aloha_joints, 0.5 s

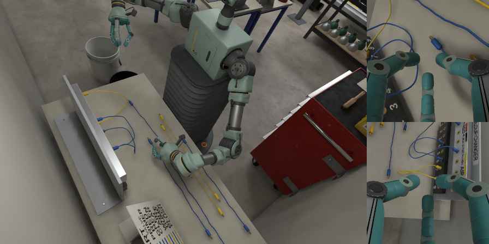R joints 70 64 -42 121 131 -82 88, 450 -185 342, 31 72 -62, 95 -23 21, 26, tips 0 -21 146, 18 11 146, -18 11 146. L joints 28 41 -10 91 133 -117 33, 478 248 85, 4 -78 -63, -88 27 -39, 26, tips 0 21 146, 18 -10 147, -18 -11 147. Torso joints 361. Base. Camera 791 593 1018, -44 -35 -83, -81 55 20
[0.495, 0.712, -0.178, 1.581, 2.329, -2.040, 0.574, 0.18, 0.000, 0.021, 0.146, 0.018, -0.010, 0.147, -0.018, -0.011, 0.147, 1.225, 1.117, -0.727, 2.119, 2.288, -1.425, 1.533, 0.18, 0.000, -0.021, 0.146, 0.018, 0.011, 0.146, -0.018, 0.011, 0.146, 0.361, 0.000, 0.000, 0.000]

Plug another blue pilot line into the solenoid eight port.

[0.480, 0.679, -0.179, 1.528, 2.312, -2.058, 0.508, 0.18, 0.000, 0.021, 0.146, 0.019, -0.010, 0.146, -0.019, -0.010, 0.146, 1.227, 1.117, -0.727, 2.119, 2.290, -1.426, 1.534, 0.18, 0.000, -0.021, 0.146, 0.019, 0.011, 0.146, -0.018, 0.010, 0.146, 0.361, 0.000, 0.000, 0.000]
